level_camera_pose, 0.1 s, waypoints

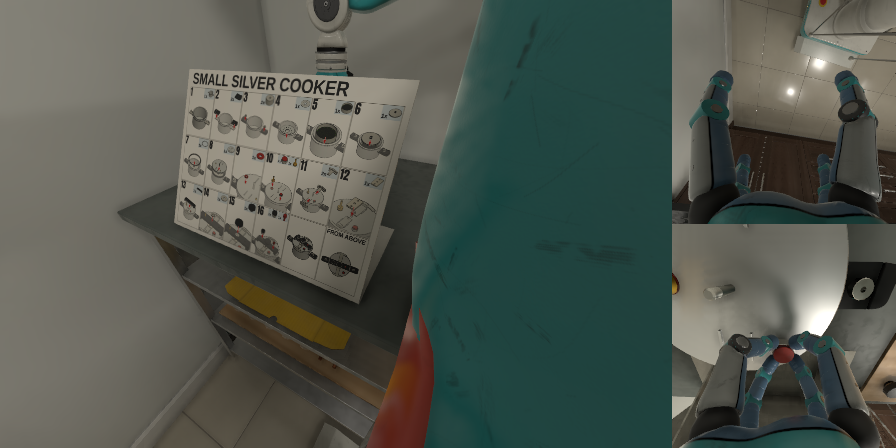R -8 159 516, 0 100 0, 37 0 -93, 20, tips 0 -17 122, 16 0 123, 0 16 123, -17 0 122. L -344 140 -231, 0 100 0, 87 0 50, 126, tips 0 73 123, 73 0 123, 0 -73 123, -73 0 123. Base. Head -60 38. Camera 295, 0 62 79, 100 0 0
R498540379500600500537500407020t500500500i500500500m500500500r500500500 L414535192500600500587500550126t500500500i500500500m500500500r500500500 B500500500 E500500

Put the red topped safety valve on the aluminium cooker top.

R498540379500600500536500407006t500509495i486498493m499486493r514498493 B501500500 E501500
